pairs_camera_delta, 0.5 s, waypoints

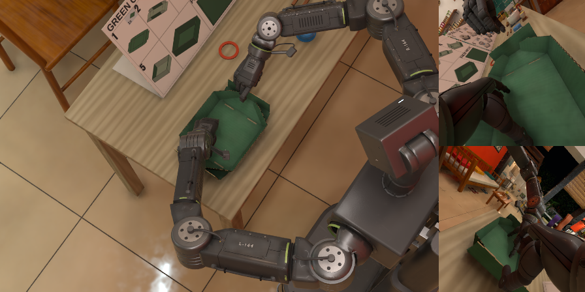R 83 -147 1781, -6 54 84, -52 70 -49, 30, tips 12 10 91, 13 69 91, 5 37 62, -8 34 56, -17 33 50. L -18 -23 1834, 8 35 93, -19 93 -33, 62, tips 13 12 103, 13 -89 103, 5 -37 62, -8 -34 56, -18 -33 50. Base. Camera 1709, -8 -35 -93

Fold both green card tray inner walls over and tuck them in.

R: position x=+10 y=-15 z=+6 rotation rx=-0.1 ry=+0.2 rz=-0.2 grip=+1 thumb thumb_x=+1 thumb_y=-1 thumb_z=+1 index index_x=-1 index_y=+2 index_z=+3 middle middle_x=-1 middle_y=+0 middle_z=+0 ring ring_x=+1 ring_y=+0 ring_z=+0 little little_x=+0 little_y=+0 little_z=+0 | L: position x=+1 y=+6 z=+12 rotation rx=-0.5 ry=+0.1 rz=+0.2 grip=-15 thumb thumb_x=+0 thumb_y=-18 thumb_z=+4 index index_x=+1 index_y=+13 index_z=+3 middle middle_x=+0 middle_y=+0 middle_z=+1 ring ring_x=+0 ring_y=+0 ring_z=+0 little little_x=+0 little_y=+0 little_z=+0 | base forward=+0 left=+0 turn_left=+0.0
